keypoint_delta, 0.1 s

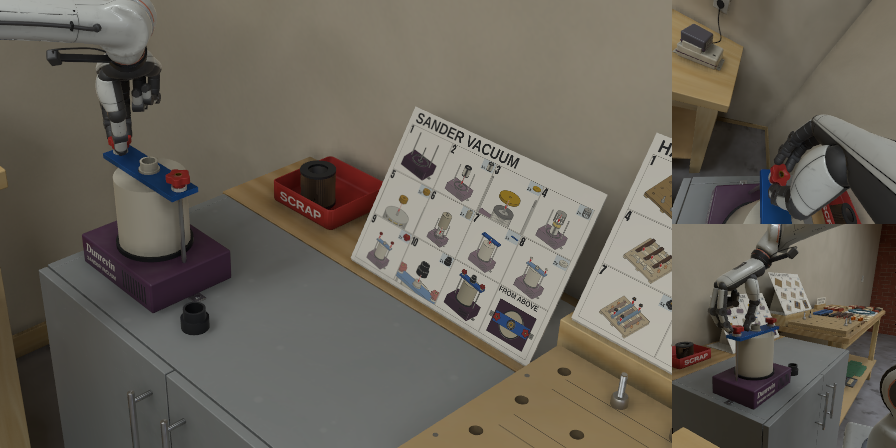R -366 880 1754, 0 100 0, -22 0 98, 31, tips 22 38 176, 34 90 178, 9 90 177, -14 57 85, -30 57 77. Base. Camera 1114, 1 51 86, 100 -1 0

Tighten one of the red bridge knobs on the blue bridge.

R501500501492499513506499485t503534489i498483495m499484494r499501497l500501498 B500500500
